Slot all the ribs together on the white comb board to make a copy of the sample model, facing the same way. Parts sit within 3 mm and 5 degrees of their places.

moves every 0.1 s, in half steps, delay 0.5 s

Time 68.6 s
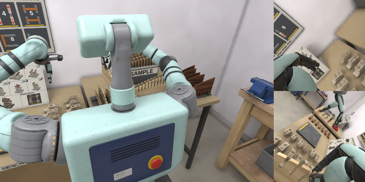C531 R461597480496600499405496471000t513531604i514545606m505538553e542579455 L396595442501600500540500409080t513510603i518411604m503411605e366578362

hold
hold
hold
R503492498500502500500
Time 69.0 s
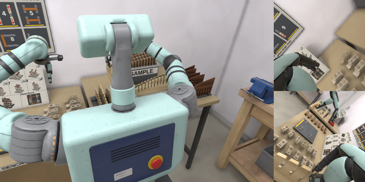C531 R465595482496600500402496478000t513531604i514545606m505538553e547578455 L396595442500600500540500409080t513510603i518411604m503411605e366578362

R504486500
R507480500500502500500
R511478498500506500500
R517478502500510500500
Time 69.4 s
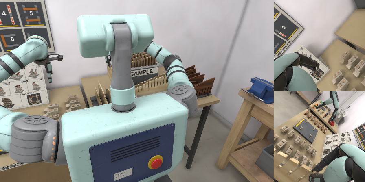C531 R465595482496600500402496478000t513531604i514545606m505538553e547578455 L396595442501600500540500409080t513510603i518411604m503411605e366578362

R522480506500512500500
R526486508500514500500
R531490510500516500500
R534492511500518500500
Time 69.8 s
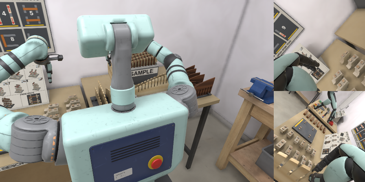C531 R466592482496600500402496480000t513531604i514545606m505538553e547576455 L396595442500600500540500409080t513510603i518411604m503411605e366578362

R537494513500522500500
R543496515500524500500
R547496514500524500500
R548496516500528500500
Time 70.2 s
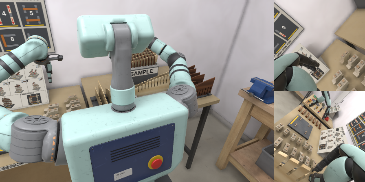C531 R471589484496600500401496490000t513531604i514545606m505538553e552574454 L396595442501600500540500409080t513510603i518411604m503411605e366578362

R550496520502530499500
R552496519500530500500
R551496517500530500500
R552496519500530500500
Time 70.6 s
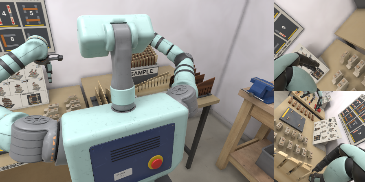C531 R479589488496600501400496507000t513531604i514545606m505538553e560574453 L396595442501600500540500409080t513510603i518411604m503411605e366578362

R552494519500530500500
R554496518502528499500
R554496518502528499500
R554496518500530500500
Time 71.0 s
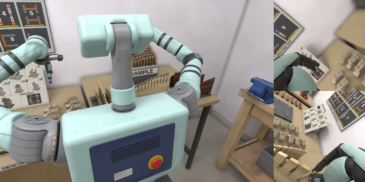C531 R491589492496600502405496530000t514531604i514545606m505538553e570573449 L396595442501600500540500409080t513510603i518411604m503411605e366578362

R554498518500530500500
R551498517500530500500
R551496517499530498500
R551496517501530497500
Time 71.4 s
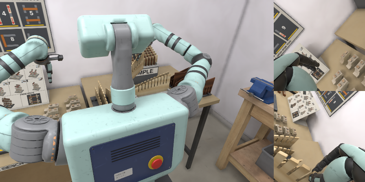C531 R502589497497600503414496551000t514531604i514545606m505538553e579571445 L396595442500600500540500409080t513510603i518411604m503411605e366578362

R549498518502530499500
R549498518502530499500
R552496519502530499500
R554500518500530500500
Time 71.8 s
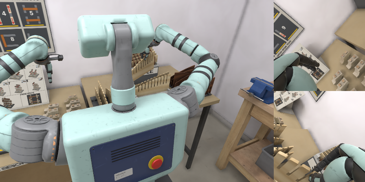C531 R514589501498600504428496569000t514531604i514545606m505538553e586569440 L396595442500600500540500409080t513510603i518411604m503411605e366578362

R550508515500530500500
R539532512502524499500
R527556510502516499500
R517566506500510500500
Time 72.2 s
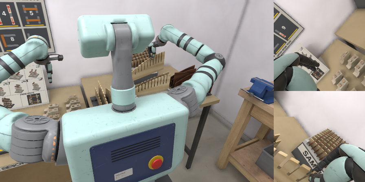C531 R526589506499600504446496584000t514531605i514545606m505538553e590568437 L396595442500600500540500409080t513510603i518411604m503411605e366578362

R509566499
R502560496e505510497
R500554496
R499546498t503513495i501489496
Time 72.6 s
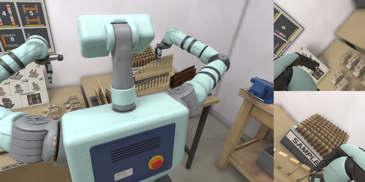C531 R536595510500600505464495593000t514531605i514545606m505538553e594568434 L396595442500600500540500409080t513510603i518411604m503411605e366578362

R499542498500502500500
R501536497
R500528496
R500520496
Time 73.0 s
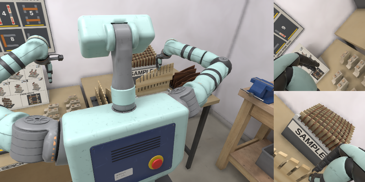C531 R537610510500600505466496594000t514531605i514545606m505538553e596570432 L396595442500600500540500409080t513510603i518411604m503411605e366578362

R501516497
R499510498
R500504500t501511496
R501500497
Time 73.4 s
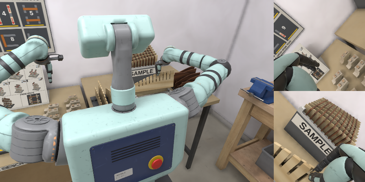C531 R538620511500600504467496594000t515532604i514546606m505538553e596573432 L396595442500600500540500409080t513510603i518411604m503411605e366578362

hold
R501496497
hold
hold
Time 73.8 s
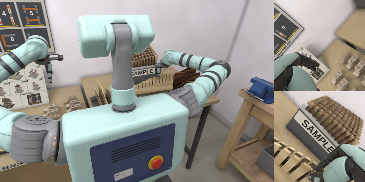C531 R538624511500600504467496594000t515533604i514546606m505538553e596575433 L396595442500600500540500409080t513510603i518411604m503411605e366578362

hold
hold
R498494497
hold
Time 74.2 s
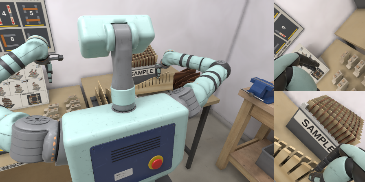C531 R538624511500600505467496594000t515533604i514546606m505538553e596575433 L396595442500600500540500409080t513510603i518411604m503411605e366578362

R498494497t500511496i502487495
R498496497
hold
hold
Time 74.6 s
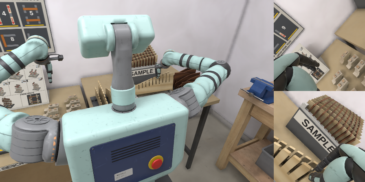C531 R538624511500600504467496594000t515533604i514546606m505538553e596575433 L396595442500600500540500409080t513510603i518411604m503411605e366578362

hold
R501494497503498501500
hold
R500496496503496501500
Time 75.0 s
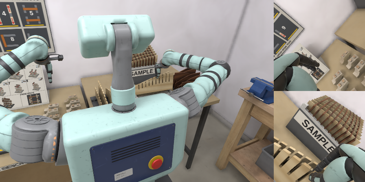C531 R537624511500600505467496594000t514532604i514546606m505538553e596575433 L396595442500600500540500409080t513510603i518411604m503411605e366578362

R500496496503496501500
R502496496503496501500
R502496496503496501500
R500496496503494501500
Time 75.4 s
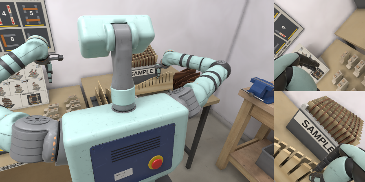C531 R537624511500600506466495594000t514532604i514546606m505538553e597575432 L396595442500600500540500409080t513510603i518411604m503411605e366578362

R500496496504494502500
R501498497504496502500t499511496
R501496497503494501500
R500496496503494501500
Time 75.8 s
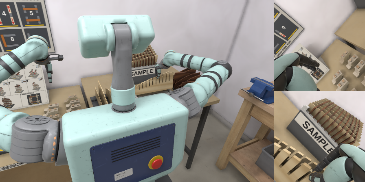C531 R538624510499600507464493593000t514532604i514546606m505538553e597575432 L396595442500600500540500409080t513510603i518411604m503411605e366578362

R500498496503496501500
R500498496503496501500
R501496497504494502500
hold
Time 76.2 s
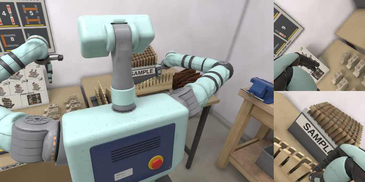C531 R538624510497600510460490591000t514532604i514546606m505538553e598574431 L396595442500600500540500409080t513510603i518411604m503411605e366578362

R501496497503496501500
R500496496503496501500
R500496496
R500496496501498502500
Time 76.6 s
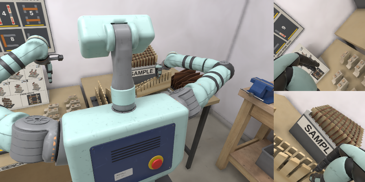C531 R538624510496599512457488589000t513532604i514546606m505538553e599574430 L396595442500600500540500409080t513510603i518411604m503411605e366578362

hold
R501496497
hold
hold
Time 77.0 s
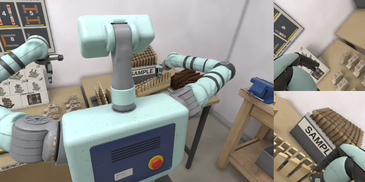C531 R538624510495599513454486588000t513532604i514546606m505538553e600574429 L396595442500600500540500409080t513510603i518411604m503411605e366578362

hold
hold
R498494497
R498494497502502499500
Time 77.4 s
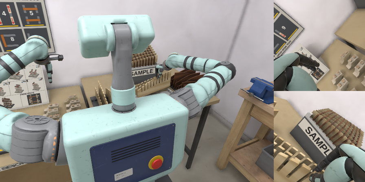C531 R538624510494599513453485587000t512532604i514546606m505538553e600574429 L396595442500600500540500409080t513510603i518411604m503411605e366578362

R498494497502504499500
R498494497500504500500
hold
R498496497500504500500
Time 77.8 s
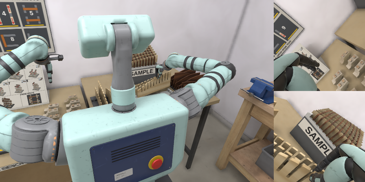C531 R538624510494599513453485587000t512532604i514546606m505538553e600574429 L396595442500600500540500409080t513510603i518411604m503411605e366578362

hold
R498496497500504500500
R498496497500504500500
R498496497500504500500
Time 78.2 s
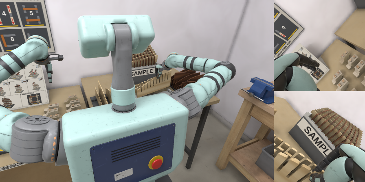C531 R538624510495599514456485588000t512532604i514546606m505538553e600574429 L396595442500600500540500409080t513510603i518411604m503411605e366578362

R499494498502504499500
R499494498502504499500t502511496
R498494497500504500500
R498494497500504500500
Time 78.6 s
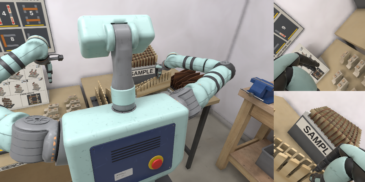C531 R537624510495599514458485590000t512532604i514546606m505538553e600574429 L396595442500600500540500409080t513510603i518411604m503411605e366578362

R500494496500504500500
R500494496500504500500
R498494497500504500500
R498496497500504500500
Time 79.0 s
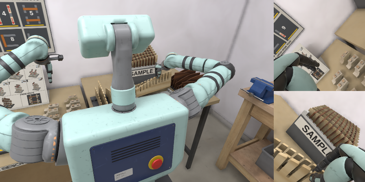C531 R537624510496599514461485591000t513532604i514546606m505538553e599574429 L396595442500600500540500409080t513510603i518411604m503411605e366578362

hold
R499496498500502500500
hold
hold
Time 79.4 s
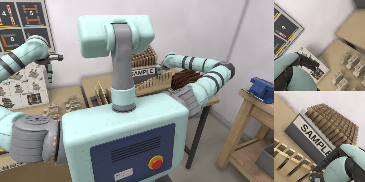C531 R537623510496599514464485592000t513532604i514546606m505538553e599574429 L396595442500600500540500409080t513510603i518411604m503411605e366578362

R500494496
hold
hold
hold
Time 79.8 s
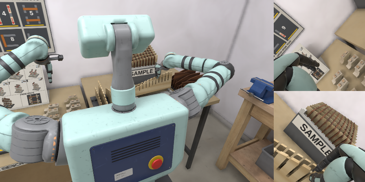C531 R537624510496599514466486593000t513532604i514546606m505538553e599574430 L396595442500600500540500409080t513510603i518411604m503411605e366578362

hold
R501498497503500501500
R502498499
hold
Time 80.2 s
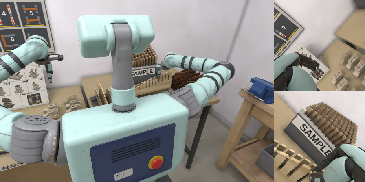C531 R537623510496599514466486593000t513532604i514546606m505538553e599574430 L396595442500600500540500409080t513510603i518411604m503411605e366578362

R501498497
hold
hold
R500498496
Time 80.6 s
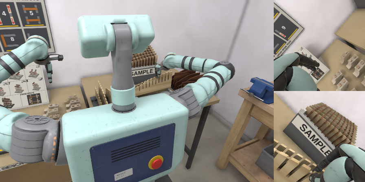C531 R537624510496599515466484593000t513532604i514546606m505538553e599574429 L396595442500600500540500409080t513510603i518411604m503411605e366578362

R500502496
R501502497
R499502498
R499502498
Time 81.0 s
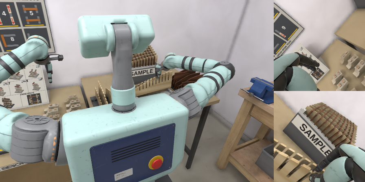C531 R537624510496599515466484593000t513532604i514546606m505538553e599574429 L396595442500600500540500409080t513510603i518411604m503411605e366578362

R498502497
R498502497
R501502497
R501502497
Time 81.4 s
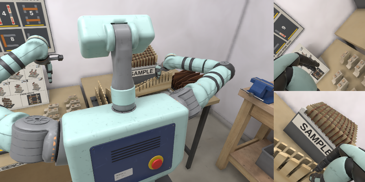C531 R537625510496599515466484593000t513532604i514546606m505538553e599574429 L396595442500600500540500409080t513510603i518411604m503411605e366578362

R501502497
R499502498
R499502498
R501502497
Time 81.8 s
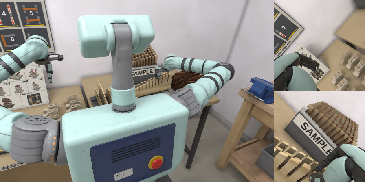C531 R537626510496599515466484593000t513532604i514546606m505538553e599575430 L396595442500600500540500409080t513510603i518411604m503411605e366578362

R500500496
hold
hold
hold
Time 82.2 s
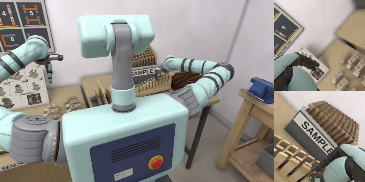C531 R537628510496599515466484593000t513532604i514546606m505538553e599576430 L396595442500600500540500409080t513510603i518411604m503411605e366578362

hold
R499498498500498500500
hold
R501500497
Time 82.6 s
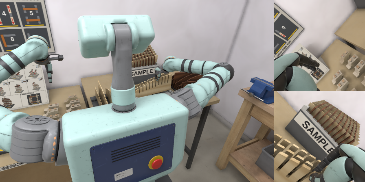C531 R537629510496599515466484593000t513532604i514546606m505538553e599576430 L396595442500600500540500409080t513510603i518411604m503411605e366578362

hold
R501500497501500502500
R501500497499500503500
R503500498
R503498498499500503500
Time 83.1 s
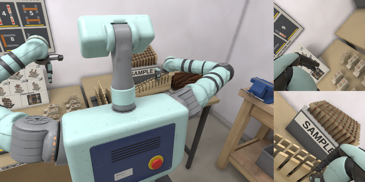C531 R537629510496599515465485592000t513532604i514546606m505538553e599576430 L396595442500600500540500409080t513510603i518411604m503411605e366578362

R503498498
R502500499499500503500
R501500497
R501500497
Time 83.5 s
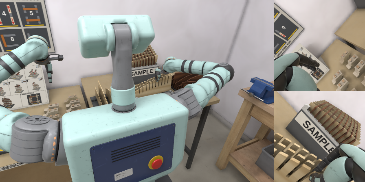C531 R538630510495599515465484592000t513532604i514546606m505538553e599576430 L396595442500600500540500409080t513510603i518411604m503411605e366578362

R502502499499500503500
R503502501
R499496498500500500500
hold
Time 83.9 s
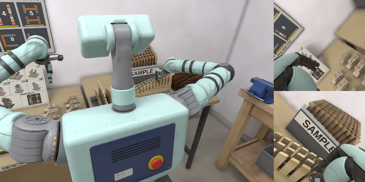C531 R538630510493599514465484593000t513532604i514546606m505538553e600576429 L396595442500600500540500409080t513510603i518411604m503411605e366578362

hold
hold
hold
hold
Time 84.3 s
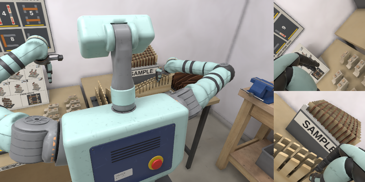C531 R538631510491599514466484593000t513532604i514546606m505538553e600576429 L396595441500600500540500409080t513510603i518411604m503411605e366578362

hold
hold
hold
R500496496
Rt501510497i502486495
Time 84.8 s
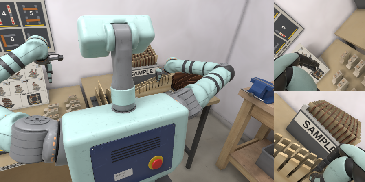C531 R538630510492599514466484593000t513532604i514546606m505538553e600576429 L396595442500600500540500409080t513510603i518411604m503411605e366578362

hold
R499498498
R501500497498500501500
R502500499499500503500
R502500499
R501498497499500503500
R501498497
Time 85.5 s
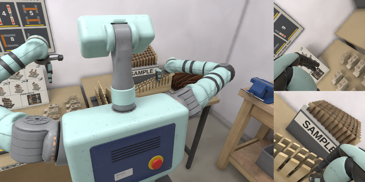C531 R538630510492599514466484593000t513532604i514545606m505538553e600576429 L396595442500600500540500409080t513510603i518411604m503411605e366578362

R501498497
R501498497499500503500
R501498497
R501498497499500503500
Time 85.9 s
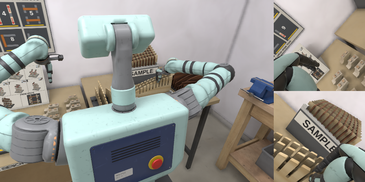C531 R539631510490599513466484593000t513531605i514545606m505538553e600577429 L396595442500600500540500409080t513510603i518411604m503411605e366578362

R501498497
hold
hold
R499498498t501508497i501492497
